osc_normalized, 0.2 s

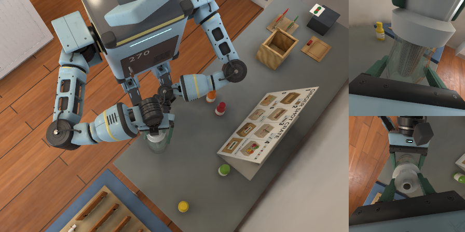R 393 -131 216, 0 0 -100, 39 92 0, 56. L 393 -131 100, 72 -60 -34, -64 -77 0, 93. Base. Camera 720 -220 1219, -32 17 -93, 47 88 0

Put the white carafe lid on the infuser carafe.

[0.000, 0.000, 0.000, 0.000, 0.000, -0.139, 0.16, 0.000, 0.000, 0.000, 0.000, 0.000, 0.000, -0.53, 0.000, 0.000, 0.000]
